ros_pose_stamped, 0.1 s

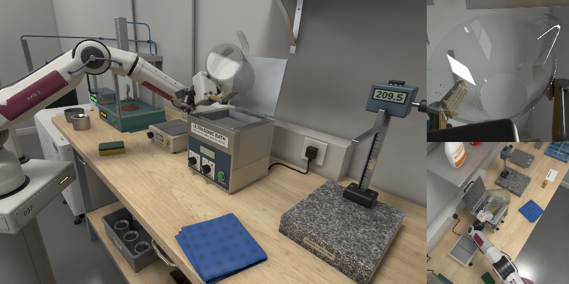R 732 86 357, 53 -70 48, -16 47 87, 112. Camera 715 -617 437, -3 92 -39, 100 5 4
pose: {position: {x: 0.7323, y: 0.0860, z: 0.3571}, orientation: {x: 0.469, y: 0.200, z: 0.209, w: 0.835}}
gripper: {position: 0.1122}

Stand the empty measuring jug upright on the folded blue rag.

pose: {position: {x: 0.7291, y: 0.0746, z: 0.3530}, orientation: {x: 0.502, y: 0.181, z: 0.223, w: 0.816}}
gripper: {position: 0.0886}
